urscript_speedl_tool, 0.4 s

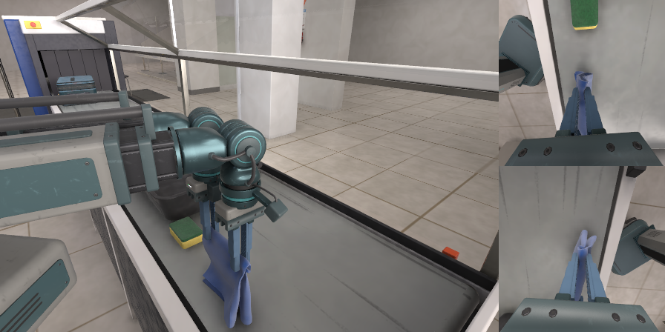R -21 392 409, -2 100 -2, -78 -3 -63, 13. L -88 391 498, -2 100 -2, 78 3 63, 10. Camera 529, 0 42 91, 100 1 0

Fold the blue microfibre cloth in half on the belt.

speedl(in_tool([0.001, -0.016, -0.002, 0.01, 0.00, 0.00]), a=5) # right
rq_move(227) # right
speedl(in_tool([-0.001, 0.017, -0.002, -0.01, 0.00, 0.00]), a=5) # left
rq_move(232) # left
